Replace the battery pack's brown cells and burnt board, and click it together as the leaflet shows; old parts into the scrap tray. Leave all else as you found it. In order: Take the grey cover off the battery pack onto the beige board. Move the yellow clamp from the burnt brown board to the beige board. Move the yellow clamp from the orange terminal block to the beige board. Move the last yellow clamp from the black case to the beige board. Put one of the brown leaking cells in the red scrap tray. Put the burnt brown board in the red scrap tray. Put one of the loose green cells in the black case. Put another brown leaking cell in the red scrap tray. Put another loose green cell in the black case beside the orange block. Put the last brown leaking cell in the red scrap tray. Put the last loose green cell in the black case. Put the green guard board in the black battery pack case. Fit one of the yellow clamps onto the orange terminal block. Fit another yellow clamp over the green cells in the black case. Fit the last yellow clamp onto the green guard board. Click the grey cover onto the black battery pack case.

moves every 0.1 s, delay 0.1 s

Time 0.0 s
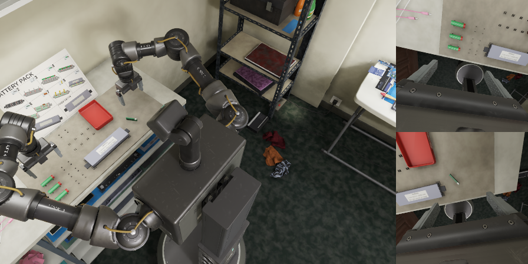C557 R419779484500600500563500578110e479702487 L349767385500600500563500577110e361691326

hold
B504500500
B515500502
B530500504
B543500505
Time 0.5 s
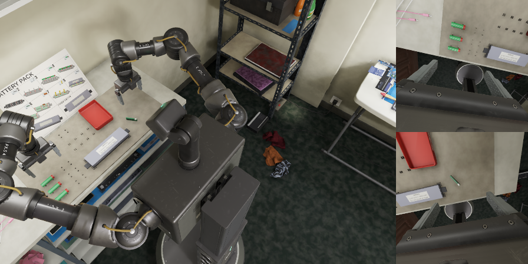C557 R415778487499600500563500578110e473702491 L345766387499600500563500578110e357691329

B552500506
B556500506
B556500507
B550500506
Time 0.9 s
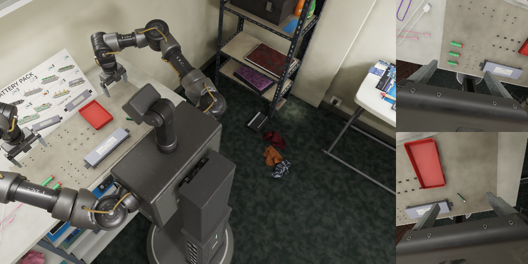C557 R393780501500600500562500579110e453702505 L325767400500600500562500579110e339691341

B539500505
B525500503
B510500502
hold
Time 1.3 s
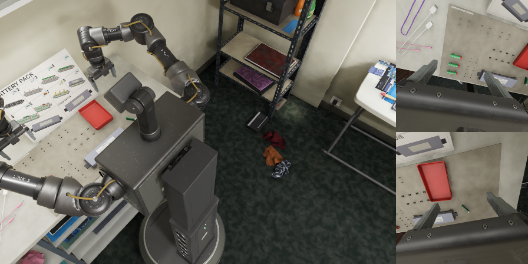C557 R382780507501600500561500580110e443702511 L315768406501600500561500579110e331691347

hold
hold
hold
hold
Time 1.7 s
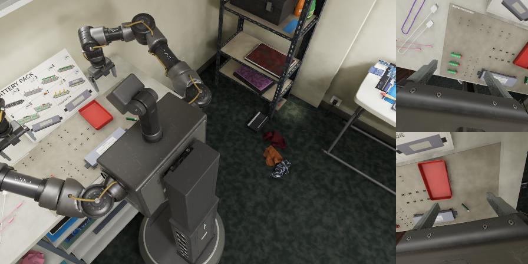C557 R384779506500600500561500580110e443702511 L316767405500600500561500579110e331691347

hold
hold
hold
R501502500 L501502500
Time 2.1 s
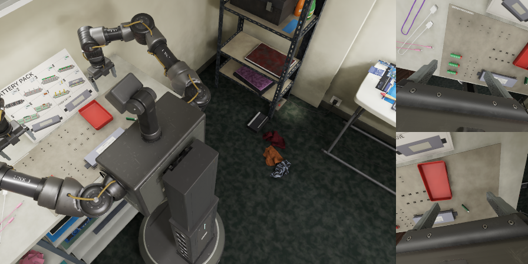C557 R384779506500600500561500579110e443702511 L316767405500600500561500579110e331691347

R499509501e500508500 L499509501e500508500
R499517501e500517500 L499517500e500517500
R500524500e500524500 L500524500e500524500
R500528499e500527501 L500528500e499527500
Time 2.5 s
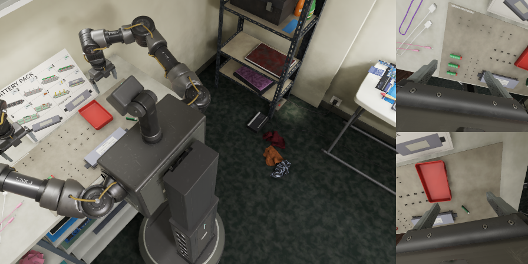C557 R383785506500600500561500579110e443708511 L316773405500600500561500579110e331697347

R501528499e500526501 L500528500e499526500
R500525500e500524500 L500525500e499524499
R500521501e500522500 L501522500e500522499
R500521500e500522500 L501521500e500522500
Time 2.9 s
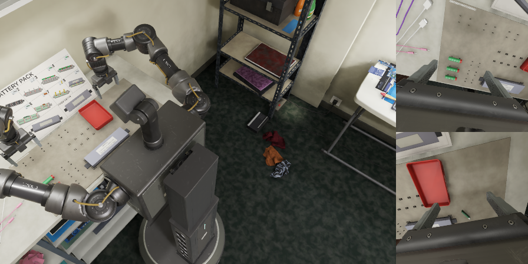C557 R383796506500600500561500579110e443717512 L316783405500600500561500579110e330706347

R500521500e500522500 L500521500e500522500
R500521500e500521500 L500521500e500521500
R500520500e500520500 L500520500e500520500
R500516499e500518499 L500516500e501518500
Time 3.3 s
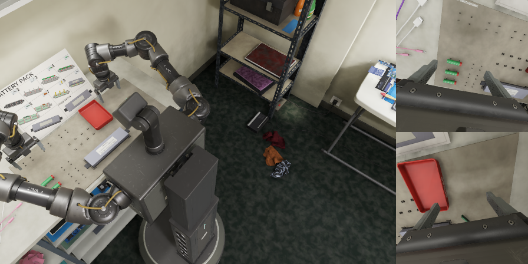C557 R383804506500600500561500579110e443726512 L316792405500600500561500579110e330715347

R500509499e501512499 L500509500e502512500
R500502500
hold
hold
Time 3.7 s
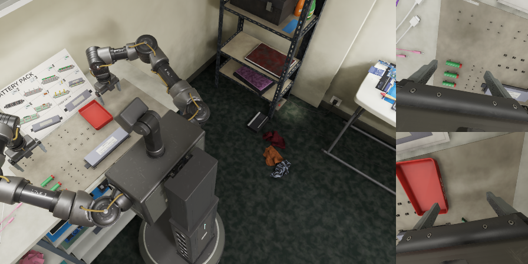C557 R383806506500600500561500579110e443729511 L316794405500600500561500579110e331718347

hold
hold
R500501496500498500474 L503501500501502500460
R500501491500495500500e499495497 L507502500502506500460e500497493
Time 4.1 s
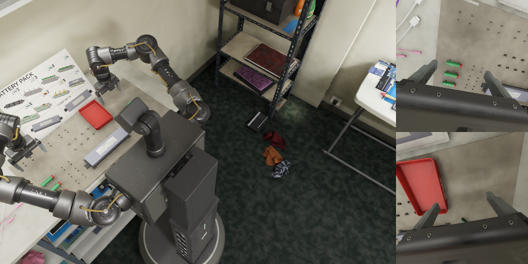C557 R383806506500600500560500580104e443729511 L316794406500600500561500579110e331718347

R498501481500490500500e497490494 L512504501504511501460e501494488
R497500474500486500500e494486490 L516506502506515501460e502492484
R496500467500482500500e492483487 L519508503508518501460e501494482
R496501464500480500500e491481484 L521508503508519500460
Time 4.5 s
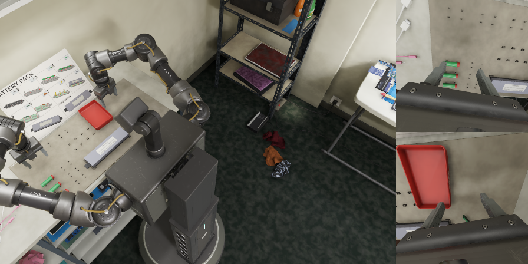C557 R382807497500600500545500589084e441724508 L322796406499600508575495566057e331715341

R496501463500480500500e490484484 L521508504508520500460
R497502463500480500500 L522509504508520501460
R497502463500480500500 L522509504508520501472
R496502463499479500500 L522508504508520501500
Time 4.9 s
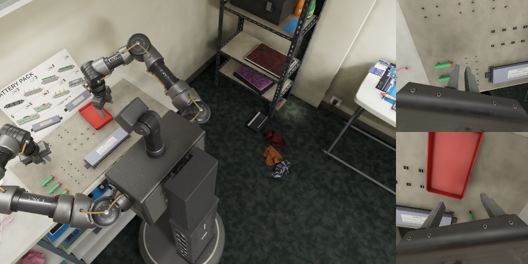C557 R381807482500600501519499598084e436719502 L331800408502598518590491543000e330718335

R496502463499479500500 L521508504508520501500
R496501463500479500500 L521508503508520501500
R496501462500480500500 L521509504508520500500
R495501463500480500500e485495479 L521508504508520500500
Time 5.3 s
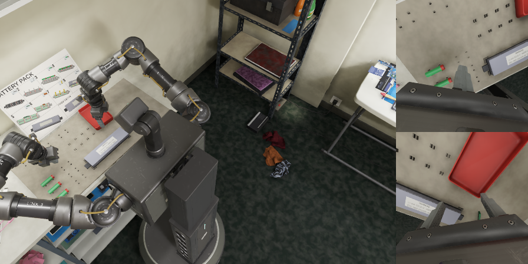C557 R379808468500600500491500600084e430719495 L339803409507596527598489515000e328722330

R495502463500480500500e485495478 L522508504508520501500
R496502464500480500500e485497478 L522508503508520501500
R497502463499480500500e486498478 L521508503508519501500
R496502463499479500500 L521509504508520500500
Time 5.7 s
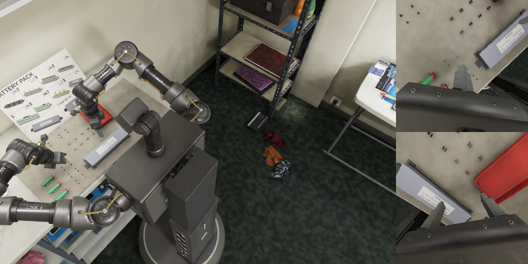C557 R377809453500600500464500593084e424717487 L347806410514593534599490487000e327727327

R496501463500479500500 L522508504508520500500
R496501463500479500500 L522508504508520501500
R496502463500480500500 L521508504508520501500
R496502464500481500500 L521508504508520501500
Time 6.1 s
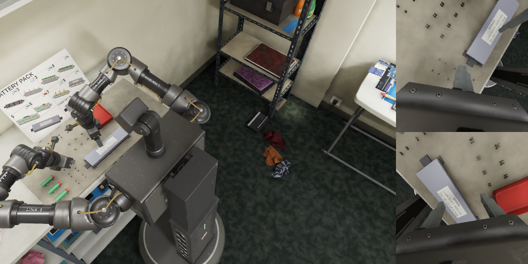C557 R375809439500600500439500579084e419717477 L356809412523589539591494460000e326732326

R496505465500482500500 L521508504508519500500
R496508467500484500500 L519508503507517501500
R497512475500489500500 L515506502506513500500
R498512484 L510503502504509500500
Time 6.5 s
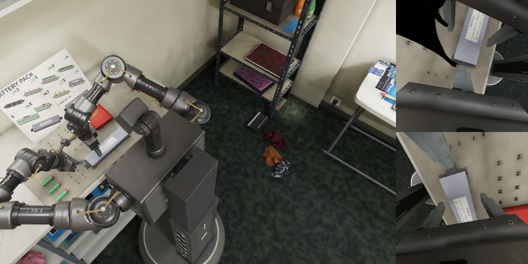C557 R373812426500600501424500565084e414718467 L363812413532586541580499440000e325736327

R500508493 L505501501502505500500
R501503498499500500500
hold
hold
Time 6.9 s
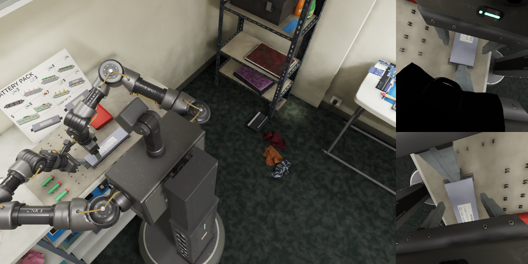C557 R373814425500600500423500564084e413720466 L364813413534585541577500436000e325737327

L500500500
R500503500 L500504501
R500507500500499501500 L501511502
R500511500 L502519502
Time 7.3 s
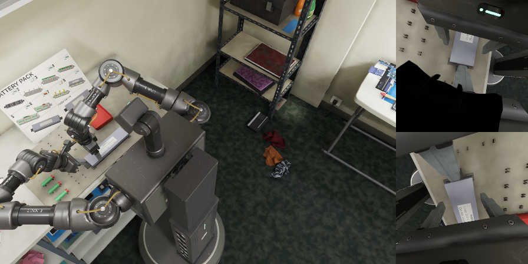C557 R373815424500600500423500563084e412721466 L364814413534585541577500436000e324738327

R500515500 L502523502
R500516500 L501523502
R500514500 L501519501e499509506
R500509500 L500512500
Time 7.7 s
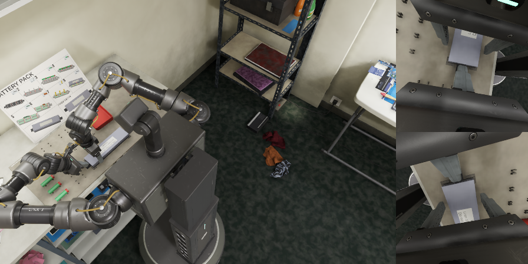C557 R373821425500600500422500563084e411725466 L365822414534585541577500436000e324743329

L500509500
hold
hold
R499500501500500500471
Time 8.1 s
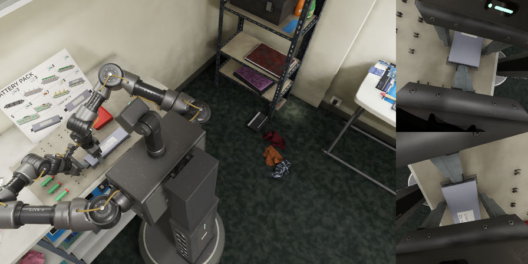C557 R374822424499600500422500563084e411726466 L365822414534584542577501436000e324743329

hold
hold
hold
hold
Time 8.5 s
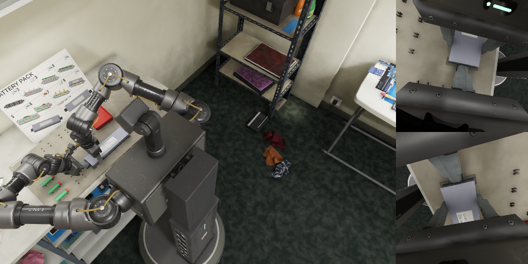C557 R373822425499600500422499563065e411726466 L365822414534584542577501436000e324743329

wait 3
R500497500
R500493500
R500486500
R501482502
R502477506500502500500
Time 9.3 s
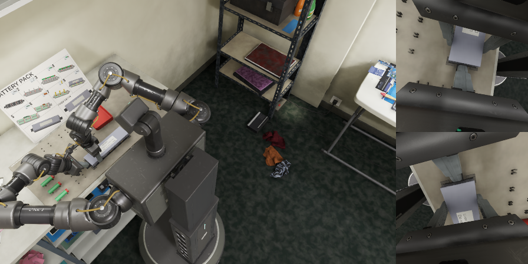C557 R373818424499600500422499563065e412723467 L365822414534584542577501436000e324743329

R504474514500505500500
R509480528500510500500
R514490541500515499500 L500507499
R517498550500519499500 L500502499
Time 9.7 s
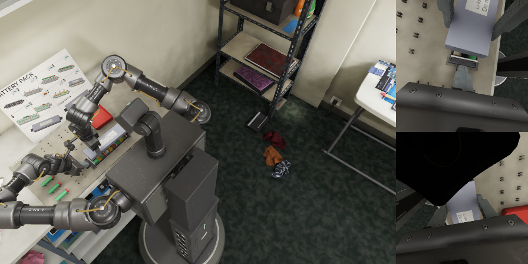C557 R376810431499600500429499570065e418718476 L365822414534584542577501436000e324743329

R518500553500520499500e525499544 L500495499
R519500554500520500500e528499544 L499483498
R521500554500520500500e531500543 L500471499
R522500554500521500500e532502540 L505473506
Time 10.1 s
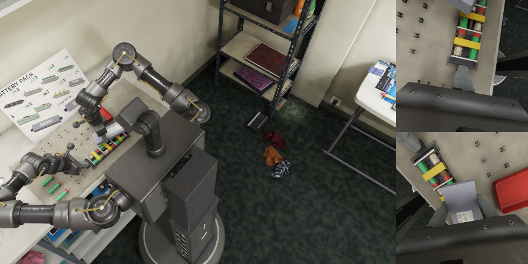C557 R384810452499600500450500586065e429718493 L364819414534585541577500436000e324739328

R521500554500521500500e533502537 L512484515
R520500555500521500500e534503535 L519494525
R520501555500520500500e535503532 L523499529
R521501554500520499500 L520501525
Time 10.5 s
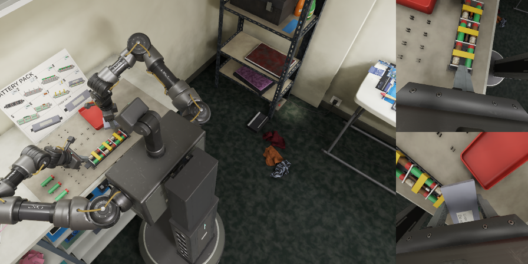C557 R392810473499600500476500597065e443719507 L370813420534585541577500436000e325736338

R521500554500520500500 L514501516
R520500552500520500500 L507500507
R518502549500519500500 L503500502
R515510542501515499500
